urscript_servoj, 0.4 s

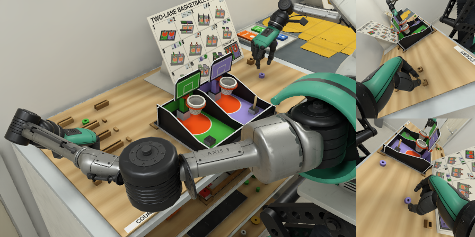R joints 68 66 -62 80 115 -81 -70, 490 -335 71, -7 1 -100, 17 99 0, 25, tips 15 19 125, 15 75 126, 6 43 74, -10 40 66, -21 39 59. L joints 85 65 -84 55 129 -94 -97, 481 441 76, -8 -8 -99, -5 100 -8, 0, tips 15 -37 125, 16 -55 126, 6 -44 68, -10 -41 60, -21 -40 55. Torso joints 255. Base. Camera -109 700 707, 57 -54 -62, -69 -72 0
servoj([1.1917, 1.1584, -1.0793, 1.4031, 2.0037, -1.4090, -1.2285]) # right
rq_move(189) # right
set_thumb([0.015, 0.019, 0.125]) # right
set_index([0.015, 0.075, 0.126]) # right
set_middle([0.006, 0.043, 0.074]) # right
set_ring([-0.010, 0.040, 0.066]) # right
set_little([-0.021, 0.039, 0.059]) # right
servoj([1.4842, 1.1348, -1.4665, 0.9542, 2.2538, -1.6377, -1.6943]) # left
rq_move(255) # left
set_thumb([0.015, -0.037, 0.125]) # left
set_index([0.016, -0.055, 0.126]) # left
set_middle([0.006, -0.044, 0.068]) # left
set_ring([-0.010, -0.041, 0.060]) # left
set_little([-0.021, -0.040, 0.055]) # left
set_torso([0.255])
set_base([0.000, 0.000, 0.0000])

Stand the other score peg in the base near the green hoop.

rq_move(190) # right
set_ring([-0.010, 0.041, 0.065]) # right
servoj([1.4789, 1.1391, -1.4661, 0.9608, 2.2546, -1.6326, -1.6957]) # left
set_thumb([0.015, -0.038, 0.125]) # left
set_index([0.016, -0.054, 0.126]) # left
set_ring([-0.010, -0.041, 0.059]) # left
